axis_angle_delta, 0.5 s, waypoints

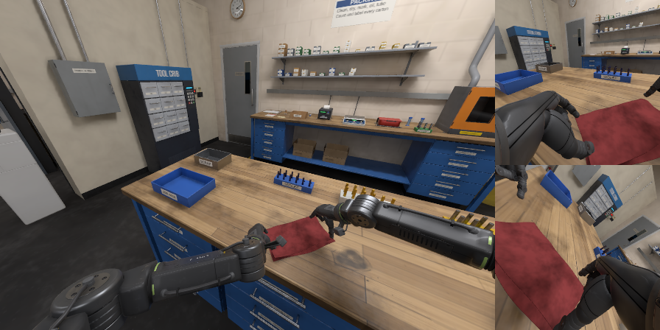R 500 -407 947, 12 -9 -99, 97 23 10, 59, tips 13 -11 103, 13 86 105, 5 37 63, -8 34 55, -18 33 49. L 491 -198 952, 16 -62 -77, -99 -11 -12, 29, tips 13 -11 105, 13 -68 105, 5 -36 62, -8 -34 55, -18 -33 50. Camera 141 -27 1432, 86 -23 -46, -26 -96 0

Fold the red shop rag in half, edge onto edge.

right position: 2.4 7.4 -4.3; rotation: 0.28 0.31 0.91 38.4; gripper: 5.9; thumb: 0.0 0.0 0.0; index: 0.0 0.3 -0.2; middle: 0.0 0.0 0.0; ring: 0.0 0.0 0.0; little: 0.0 0.0 -0.1
left position: 10.0 8.6 1.2; rotation: -0.10 0.85 0.51 6.9; gripper: 2.9; thumb: 0.0 0.0 0.0; index: 0.0 0.0 0.0; middle: 0.0 0.0 0.0; ring: 0.0 0.0 0.0; little: 0.1 0.0 0.0
